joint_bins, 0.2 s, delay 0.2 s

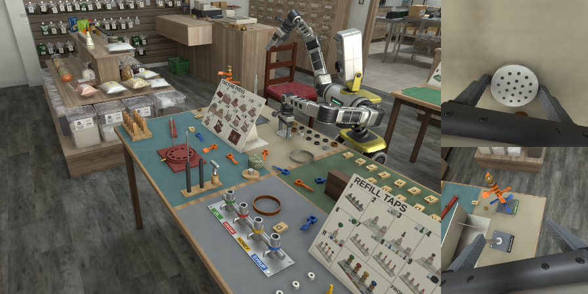R joints -5 147 46 76 -69 111 -115, 367 -348 434, 37 -44 -82, -77 -64 -1, 110. L joints 101 9 -95 92 -80 86 -98, 400 -35 14, 0 -1 -100, -1 -100 1, 90. Torso joints 230. Base. Camera 1209 1438 817, -25 -84 -48, -96 28 0

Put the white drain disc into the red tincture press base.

128 128 128 128 128 128 128 255 132 128 131 127 132 132 127 159 128 128 128 128
